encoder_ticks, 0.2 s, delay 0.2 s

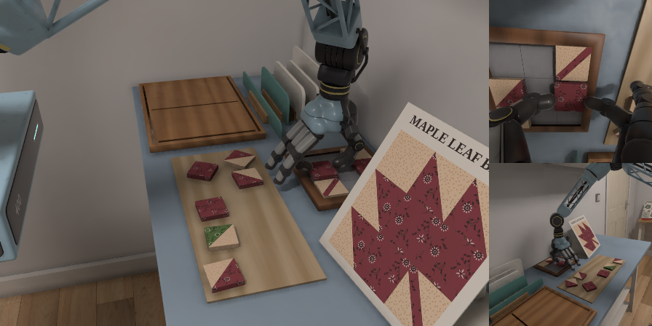R joints 6 55 34 95 -39 44 -134, 729 207 36, -4 0 -100, -100 0 4, 47, tips 0 -37 159, 30 110 167, 0 34 160, -30 110 168. Torso joints 554. Camera 332 -595 598, 22 82 -53, 97 -26 1
2122,2678,2432,3129,1600,2554,519,47,0,-37,159,30,110,167,0,34,160,-30,110,168,554

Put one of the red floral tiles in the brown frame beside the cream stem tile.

2121,2684,2426,3132,1595,2544,522,32,0,-34,158,30,110,167,0,31,159,-30,110,168,555
